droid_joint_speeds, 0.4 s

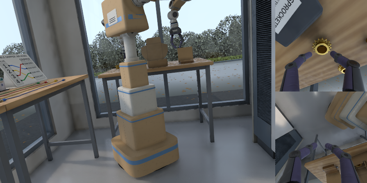R joints 77 56 -97 136 -77 -25 52, 268 -289 995, 13 6 -99, -43 90 0, 21, tips 0 -19 146, 0 19 147. L joints 70 87 -123 108 -28 -21 29, 224 520 895, 20 6 -98, -32 95 -1, 51, tips 0 34 146, 0 -33 146. Torso joints 663. Base. Camera -781 -1536 1004, 45 87 -20, 87 -48 -13

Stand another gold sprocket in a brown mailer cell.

[0.00, 0.00, 0.00, 0.00, 0.00, 0.00, 0.00, 0.83, 0.000, 0.000, 0.000, 0.000, 0.000, 0.000, -0.16, -0.16, -0.08, -0.16, 0.25, 0.03, 0.00, 0.60, 0.000, 0.000, 0.000, 0.000, 0.000, 0.000, 0.000, 0.000, 0.000, 0.000]
